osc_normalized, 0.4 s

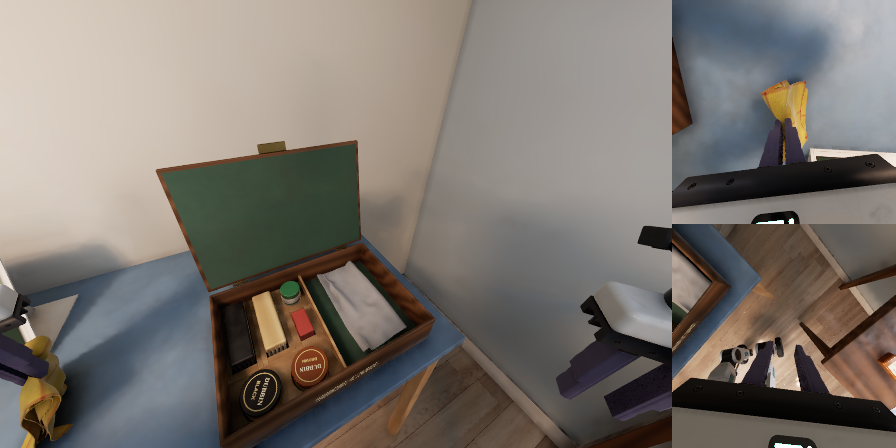R 296 -312 183, 0 0 -100, -34 -94 0, 40. L 275 524 115, 7 4 -100, -70 71 -2, 5. Base. Head 5 35. Camera 158 8 528, 82 7 -57, 9 -100 0

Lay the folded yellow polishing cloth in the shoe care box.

[0.000, 0.000, 0.000, 0.000, 0.000, 0.000, 0.38, -0.008, -0.071, 0.482, -0.001, -0.107, -0.010, 0.93, 0.000, 0.000, 0.000, 0.000, 0.000]
